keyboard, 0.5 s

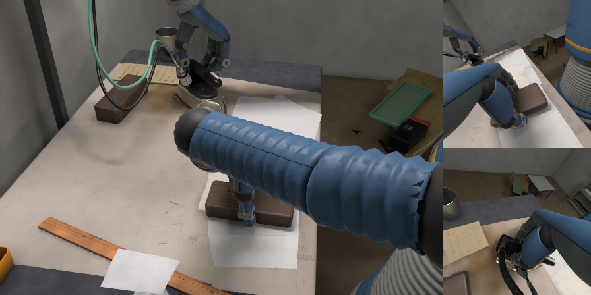R -83 594 1199, -25 97 -5, 86 24 44, 28, tips 27 48 198, 37 103 200, 7 102 199, -22 102 194. L 65 663 708, 18 98 -1, -17 2 -98, 82, tips 26 -20 198, 37 -127 200, 7 -129 199, -22 -129 194. Camera 1497, 0 60 80, 100 0 0

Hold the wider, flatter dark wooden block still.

R> x10 thumb 0 2 0 index 0 -1 0 middle 0 -7 0 ring 0 -8 0 L> x15
